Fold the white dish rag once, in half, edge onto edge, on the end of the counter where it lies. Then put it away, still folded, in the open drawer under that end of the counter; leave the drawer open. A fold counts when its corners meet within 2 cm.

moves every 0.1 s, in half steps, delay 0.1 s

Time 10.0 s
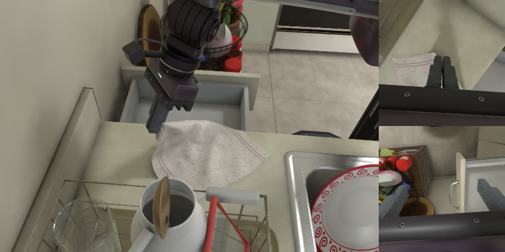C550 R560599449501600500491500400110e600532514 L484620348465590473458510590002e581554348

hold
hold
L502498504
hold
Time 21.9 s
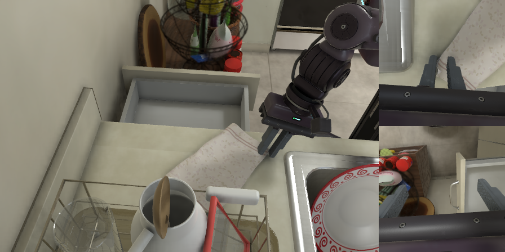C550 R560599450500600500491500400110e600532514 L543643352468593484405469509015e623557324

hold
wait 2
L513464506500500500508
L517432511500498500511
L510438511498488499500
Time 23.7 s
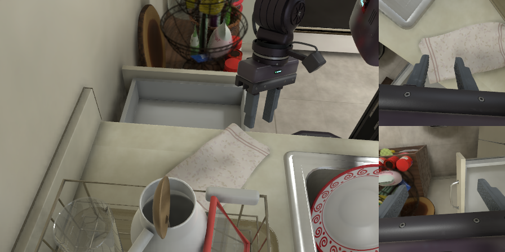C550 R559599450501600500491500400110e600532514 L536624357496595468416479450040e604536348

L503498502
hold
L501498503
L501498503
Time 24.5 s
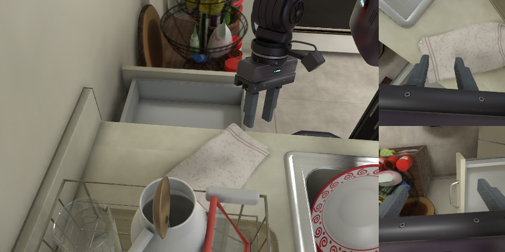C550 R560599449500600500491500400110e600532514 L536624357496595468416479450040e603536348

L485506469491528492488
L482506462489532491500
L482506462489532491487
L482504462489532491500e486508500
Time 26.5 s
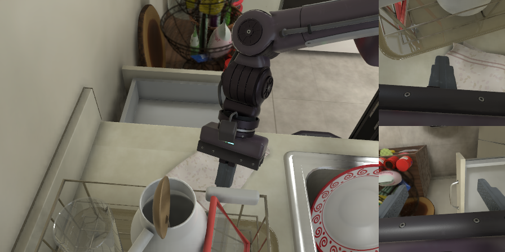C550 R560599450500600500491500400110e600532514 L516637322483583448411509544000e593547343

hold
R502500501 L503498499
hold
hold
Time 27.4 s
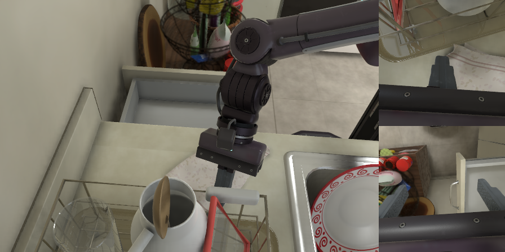C550 R560599450500600500491500400110e600532514 L515642320483583447410509544000e592550341

L495508504
L491502506
L486502507
L484502506
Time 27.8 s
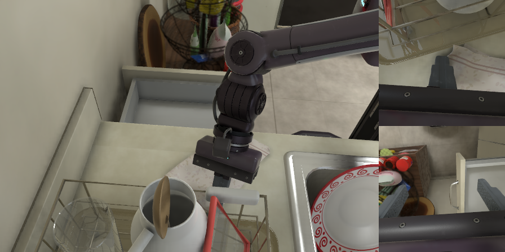C550 R560598450500600500491500400110e600532514 L514645320483583447410509544000e590553341

L485502505
L487502506
hold
hold
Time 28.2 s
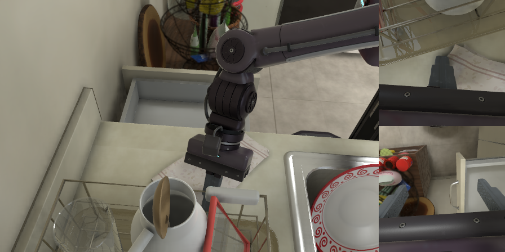C550 R560599450500600500491500400110e600532514 L510645321483583447410509544000e587553343

hold
L495502511501502498500
L489502521501504498500
L484504525501506498500
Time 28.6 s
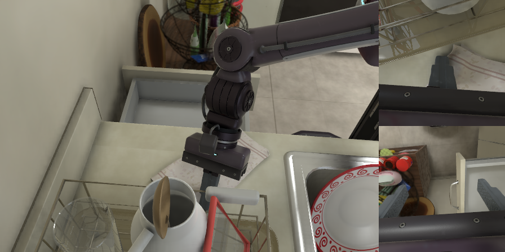C550 R560599449500600500491500400110e600532514 L509645322483583448411509544000e586553344

L486504525501506498500e484512506
L486504525502506497500e484516502
L486500522502508497500e486514503
L490484515504510498500
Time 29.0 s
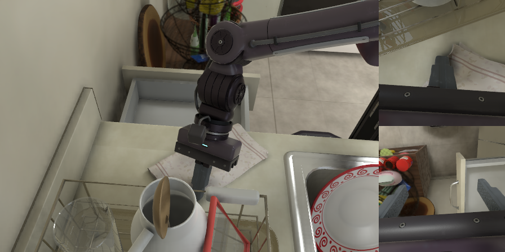C550 R560599450500600500491500400110e600532514 L505645327481584449413510549000e583555345

L493468507506516499510
L488462504507522500500
L483472504509526501522
L476480504511530502500
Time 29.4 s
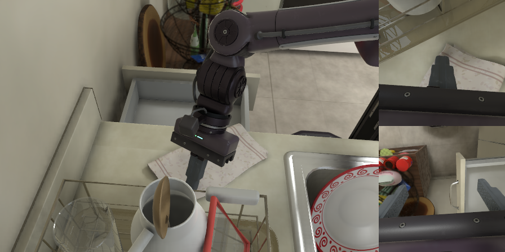C550 R560599449500600500491500400110e600532514 L502639328476586456421509560000e586553343

L473484504511530502534
L472482503509530504500
L475484502508528503500
L486490503506518502500
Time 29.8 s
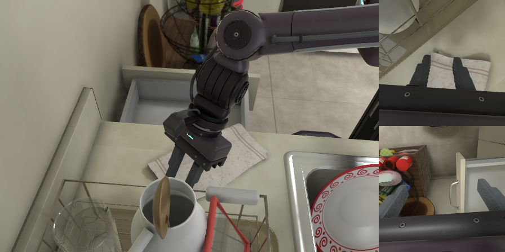C550 R560599449501600500491500400110e600532514 L496636329466589469436502577034e591554339

L498494503
hold
hold
hold
hold
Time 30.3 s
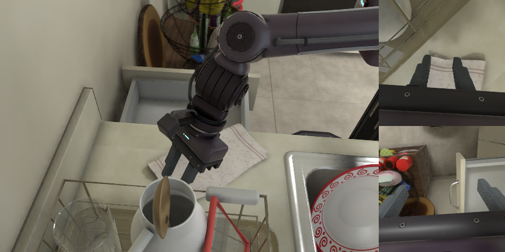C550 R560599450500600500491500400110e600532514 L494635329464589473441500580034e592554338

L517494511503486499500
L530490520506472502503
L535486523506466502500
L538486522507466500500
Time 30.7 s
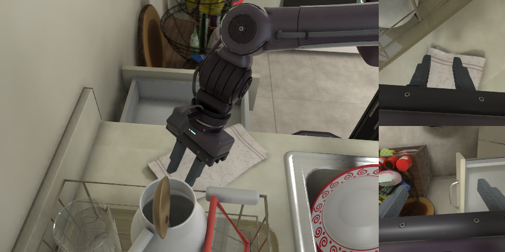C550 R560599449501600500491500400110e600532514 L498634331467590471430498572034e592553338

L535486523507466500500
L536488521509466501500
L535488523509468501500
L535488523507466500503
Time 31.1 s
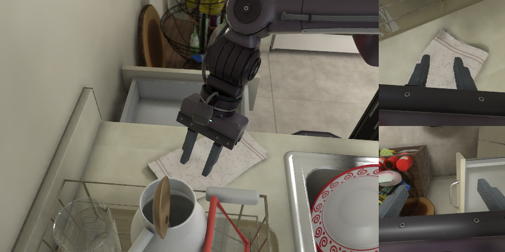C550 R560599450501600500491500400110e600532514 L506632336474592469414493551037e593552338

L537490524507466500500
L536494526507468500500e497486515
L539496525506466499500e497482519
L542496527503466499500e496480521
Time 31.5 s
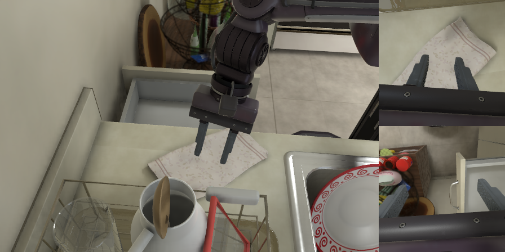C550 R560599449501600500491500400110e600532514 L513630341482593468404491527040e594550340

L542500530500466500500e495480523
L542504530500466500500e491486521
L542506530500466500500
L541506532500466500500e490490520
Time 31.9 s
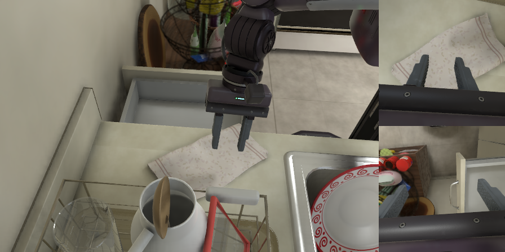C550 R560599450500600500491500400110e600532514 L522631347491593465400490501040e594546343

L541506532500466500500e491484525
L543506533500466500500e491488521
L544506531501466498500e491496513
L542506530501466498500e492494516
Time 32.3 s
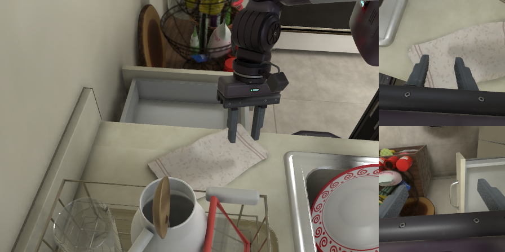C550 R560599450501600500491500400110e600532514 L531633354500593464404490476040e593543347

L541506532500466500500e496488521
L540504531500468500500e495492516
L526502519500480500500e496498507
hold
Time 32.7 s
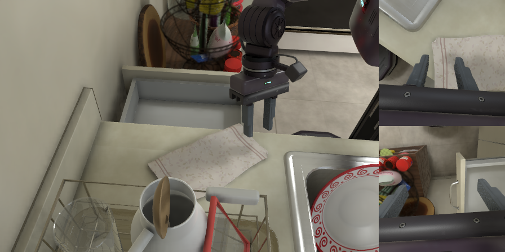C550 R560599450501600500491500400110e600532513 L539634360508593465412490453040e593541350

L503498502
hold
hold
L502498501
L501510498501498498500
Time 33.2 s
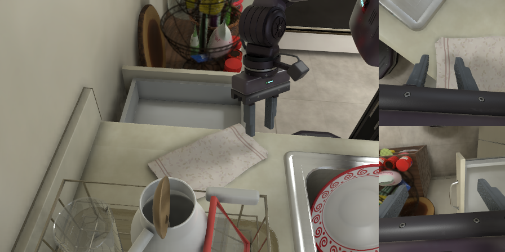C550 R560599449501600500491500400110e600532513 L539634360509593465413491452040e593541350

L501532491501496496500
L502542487501494496500
L502538489499496497500
L503530495498498499500
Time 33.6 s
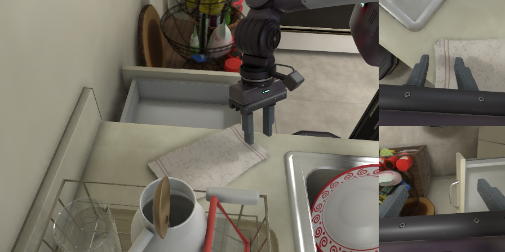C550 R560599449500600500491500400110e600532513 L539640358512593466414493450040e590544350

L503524502
L503514502
L503504502
L500504500500500500490
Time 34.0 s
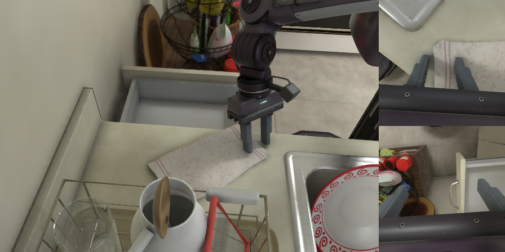C550 R560599450500600500491500400110e600532514 L539645357513593465414493449040e588546350

L497504498502500501500
L495504497502500501480
L492504495
L490504493501500503479
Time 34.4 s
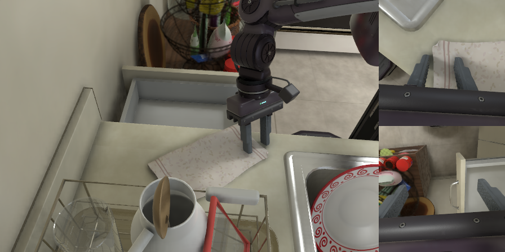C550 R560599450500600500491500400110e600532513 L539645357514593466414494449031e588546349

L492504495
L495504497502500501495
L495504497502500501495
L496504495503500502500
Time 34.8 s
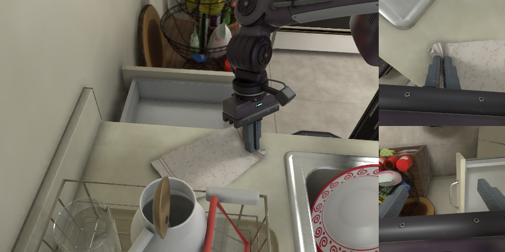C550 R560599450500600500491500400110e600532513 L536645356513594467414493449003e587546349

L494504494
hold
L500504500502500501500
hold
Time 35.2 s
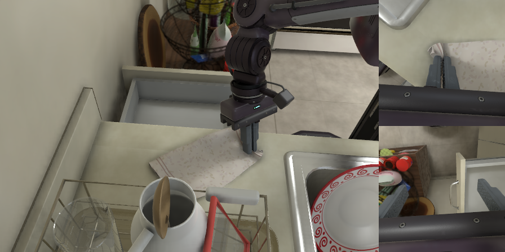C550 R560599449500600500491500400110e600532513 L535645355512594468415493448003e588547349

hold
L493478493502514508500
L483452486505526518500
L480436487506528520500
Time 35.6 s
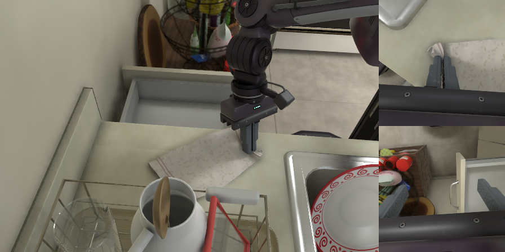C550 R559599450501600500491500400110e600532513 L534644354508595469413492452003e590546347

L483434489505528522500
L480436490505528522500
L478436490504528519500
L473432490501528520500
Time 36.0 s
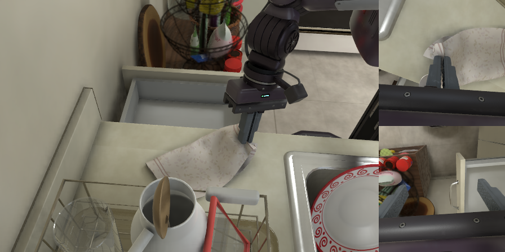C550 R560598449500600500491500400110e600532514 L529630351486596474407478471003e604544339

L469428492500526522500
L466424494499526523500
L461420494498526525500
L460420495498526525500
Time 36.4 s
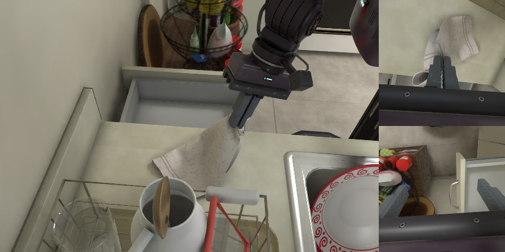C550 R560599449501600500491500400110e600532514 L522615349466592480407464490003e614544334

L461424498498526525500
L460432510499524523500
L459446526499520521500
L456464550498512513500
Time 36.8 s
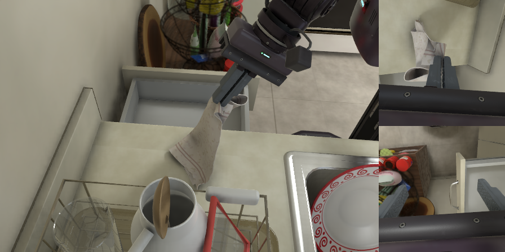C550 R560599449500600500491500400110e600532514 L513599349447584488415448508003e620546332

L456482571
L455494588501500503500
L454500592e431490536
L456504590499500504500e420510527
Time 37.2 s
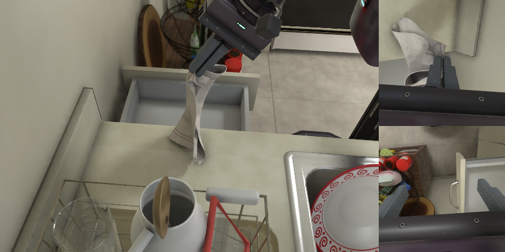C550 R560599450500600500491500400110e600532514 L503594363441581490419443513003e612540339

L454510585e420514531
L454522578501500503500e425518535
L451536571502502504500e428522534
L451552561e428534530
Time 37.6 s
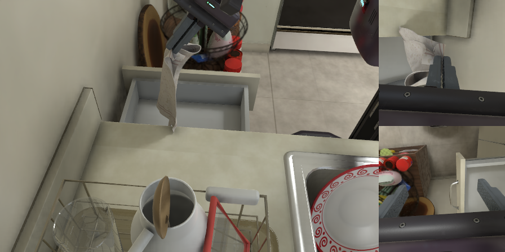C550 R560599449500600500491500400110e600532513 L492597381440579490420441512003e595543346

L450562551499500504500e433538530
L448572543499500504500e435544530
L448572543e437548531
L448574543501500503500e433570526
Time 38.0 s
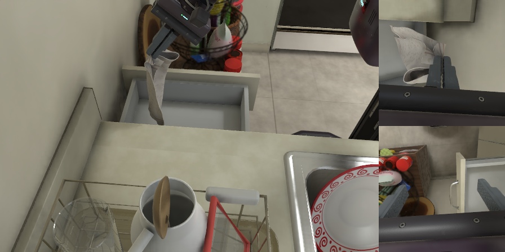C550 R560599450500600500491500400110e600532513 L480611393438578491421439513003e581550353

L452570540499500504500e431598517
L473544523e457574508
L494514506
hold
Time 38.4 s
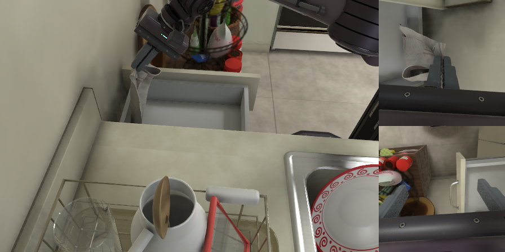C550 R559599450501600500491500400110e600532514 L470625401437577491422438512003e568566357

hold
hold
hold
hold
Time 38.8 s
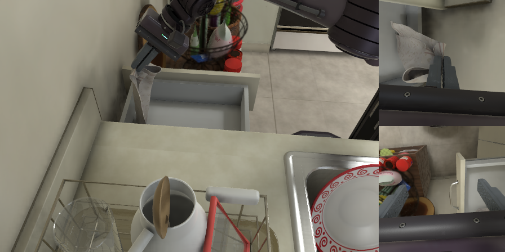C550 R560598449500600500491500400110e600532514 L471625401437577491423438512003e568566356

hold
hold
hold
hold
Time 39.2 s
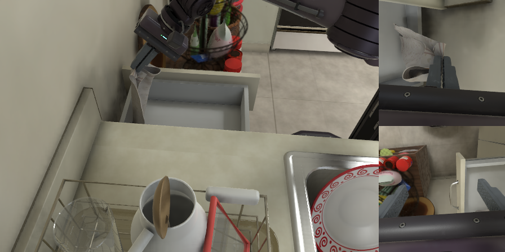C550 R560599449501600500491500400110e600532513 L470625401437577491423438513003e568566356

hold
hold
hold
hold
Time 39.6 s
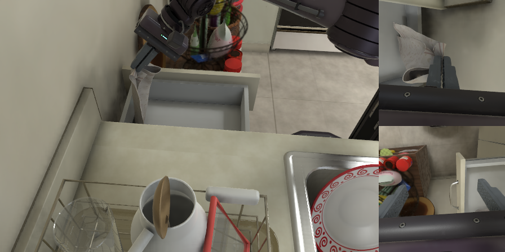C550 R560599449501600500491500400110e600532514 L470625401437577491423438513003e568566356

hold
hold
hold
hold
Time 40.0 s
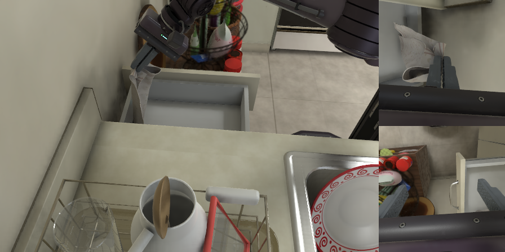C550 R560599449500600500491500400110e600532514 L470625401437577491423438513003e568566356

hold
hold
hold
hold
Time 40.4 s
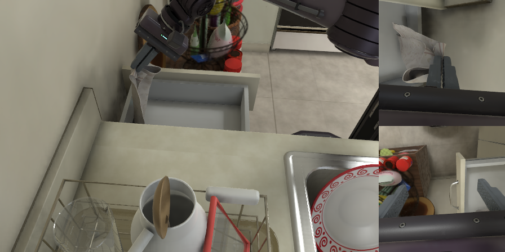C550 R560599449500600500491500400110e600532514 L470625401437577491423438513003e568566356

hold
L529522502501500498500e505498492
L557546504501500496500e510500480
L565556502499500490500
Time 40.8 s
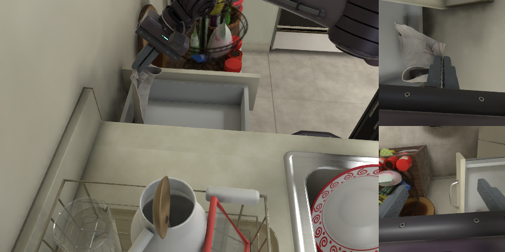C550 R559599450501600500491500400110e600532514 L472627401437577491422438512003e569566355

L563558503499498483500e500502500
L560560503498498477500e496496509
L560560503498498477500
L564560501498498477500
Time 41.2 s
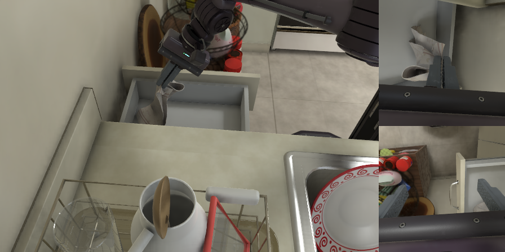C550 R560599449501600500491500400110e600532513 L486640401446584490416448512003e570566353

L565560499496498476500e494498513
L563558498498498477500e494498513
L563556498500500478500
L563558498500500481500
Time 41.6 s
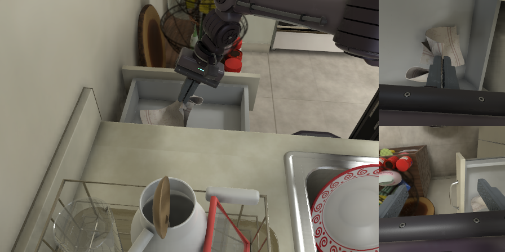C550 R560599449501600500491500400110e600532513 L499653401461591488408463511003e570566354

L562558497501498484500
L562556497500498486500
L562554497500500486500
L557550497500500486500e496512499
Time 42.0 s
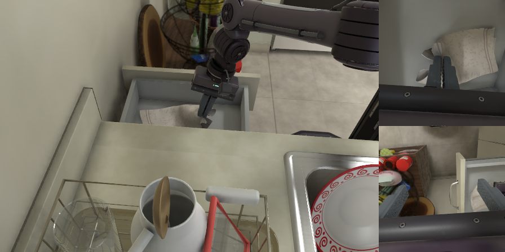C550 R560599449501600500491500400110e600532513 L513667400474596488404475511003e569570353

L552546498502500487500e496506502
L549542498502500487500e496502507
L547540497502498487500e495500508
L530522498
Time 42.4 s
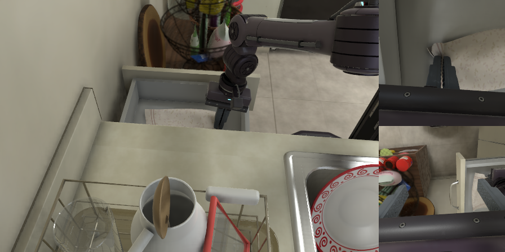C550 R560599449501600500491500400110e600532513 L524677399484598488402485511003e569572352

L510506499
hold
hold
hold
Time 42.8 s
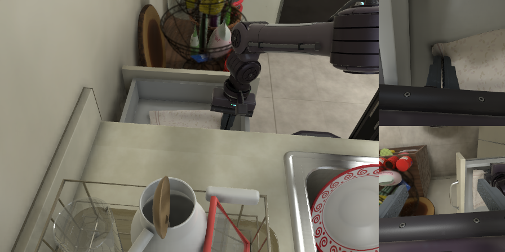C550 R560599449500600500491500400110e600532514 L527681398487599489401488510003e568571353

hold
hold
L503496502
hold
L502498501
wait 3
L502498501501502498525
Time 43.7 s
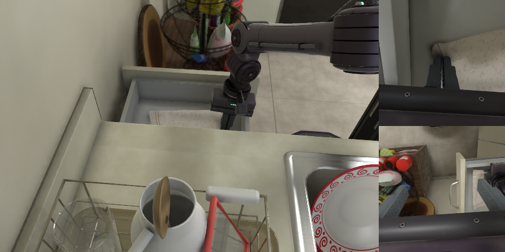C550 R560599449500600500491500400110e600532514 L527680398487599489401488510003e568571353

L502498501503502499500
hold
L503498502503500499500
L503498502503500499500
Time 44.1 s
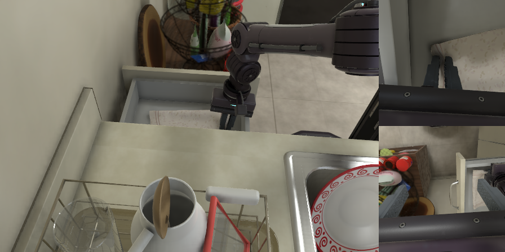C550 R560599449500600500491500400110e600532514 L527680398487599490401488510015e569572352

L502494501503500499510
L503476502
L507454504502500501504
L508444505
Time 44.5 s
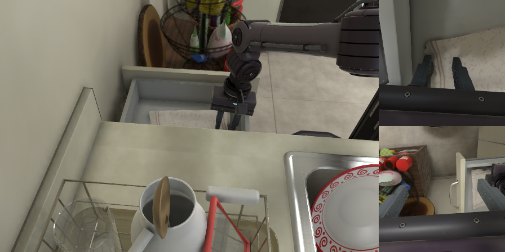C550 R559599449501600500491500400110e600532514 L528677398488599492401489510036e570571350

L507442504499500502500
L494430501496500514500
L484416499494500527504
L479408496494500534500e534468481
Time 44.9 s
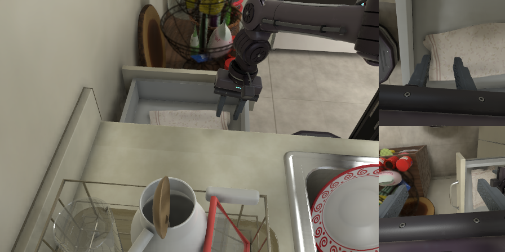C550 R560599450501600500491500400110e600532514 L527663399480598491402481510040e574564348

L482412495493500533500
L491446496496500521500
L497480501
L499498502
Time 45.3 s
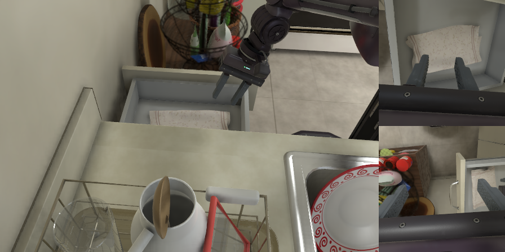C550 R560599449500600500491500400110e600532513 L524648398461592488408463511040e581558345

hold
hold
hold
hold
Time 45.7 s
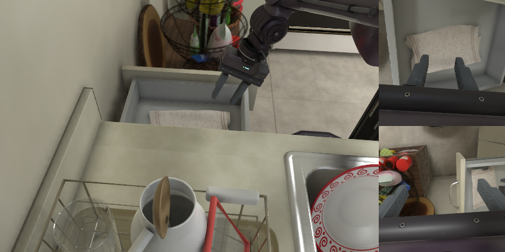C550 R560599449501600500491500400110e600532513 L524648398462592488408463511040e581558345

L503500502
hold
hold
hold
L486496496490512501494
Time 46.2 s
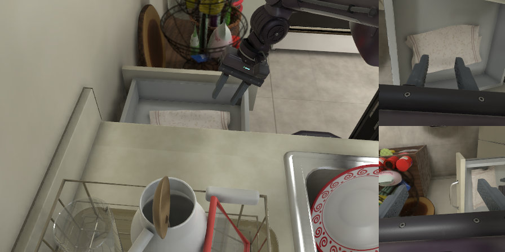C550 R560599449500600500491500400110e600532513 L524649398462592488408463511040e581558345

L466494490481524500488
L459494490478526500500
L459496490478526500486
L459496490477528499500
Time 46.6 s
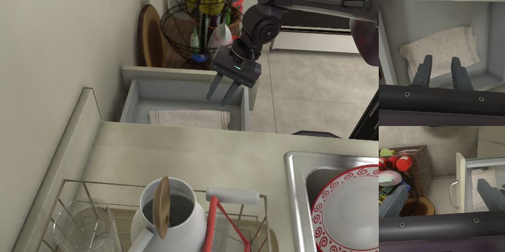C550 R560599449500600500491500400110e600532513 L518648396460590484410465528028e579556349

L460494488478528500495
L462494489478526500500e484502521
L461494491478526500494e481512519
L461496491478526500500e480520513
